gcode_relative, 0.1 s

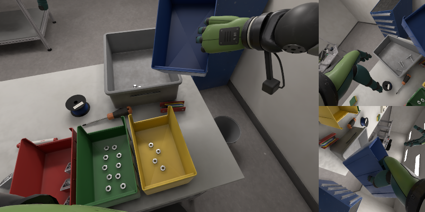R 550 -25 311, 83 12 -55, -22 97 -11, 0, tips 15 39 123, 21 52 125, 5 50 123, -12 50 120, -28 49 109. L 455 320 444, 0 0 -100, -99 -15 0, 96, tips 15 12 123, 21 -106 124, 4 -106 125, -13 -107 122, -28 -104 102. Camera 120 17 590, 55 13 -82, 23 -97 0

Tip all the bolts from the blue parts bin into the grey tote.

T1 G91 G1 X-11.9 Y-9.5 Z-1.7 A0.2 B3.7 C1.9 S0.0
T1 M100 (thumb) 1.1 -0.5 0.5
T1 M100 (index) 0.0 -0.7 -1.5
T1 M100 (middle) -0.1 1.1 0.2
